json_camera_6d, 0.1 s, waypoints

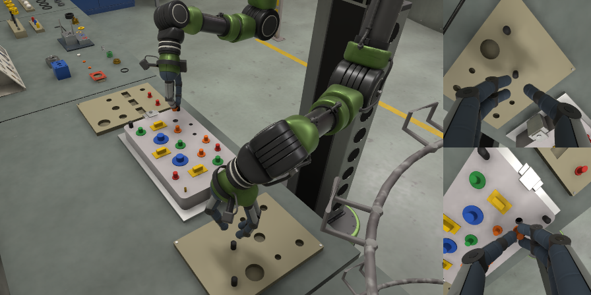R -141 -133 1043, 0 77 64, 9 -63 77, 0, tips 0 -9 145, 12 9 147, -12 8 146. L 23 163 738, 0 77 63, -96 -17 20, 18, tips 0 18 145, 12 -17 147, -12 -17 146. Base. Camera 668, 0 -77 -64
{"right": {"position": [-0.141, -0.133, 1.043], "rotation": [-0.996, -0.061, 0.069, 0.092, -0.634, 0.768], "gripper": 0.000, "thumb": [0.000, -0.009, 0.145], "index": [0.012, 0.009, 0.147], "middle": [-0.012, 0.008, 0.146]}, "left": {"position": [0.023, 0.163, 0.738], "rotation": [-0.268, 0.610, -0.746, -0.963, -0.173, 0.204], "gripper": 0.018, "thumb": [0.000, 0.018, 0.145], "index": [0.012, -0.017, 0.147], "middle": [-0.012, -0.017, 0.146]}, "base": [0.000, 0.000, 0.000]}

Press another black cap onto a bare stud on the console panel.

{"right": {"position": [-0.142, -0.113, 1.060], "rotation": [-0.996, -0.063, 0.068, 0.093, -0.669, 0.738], "gripper": 0.001, "thumb": [0.000, -0.006, 0.145], "index": [0.012, 0.007, 0.146], "middle": [-0.012, 0.007, 0.146]}, "left": {"position": [0.023, 0.190, 0.759], "rotation": [-0.268, 0.611, -0.745, -0.964, -0.173, 0.204], "gripper": 0.018, "thumb": [0.000, 0.018, 0.145], "index": [0.012, -0.017, 0.147], "middle": [-0.012, -0.017, 0.146]}, "base": [0.000, 0.000, 0.000]}
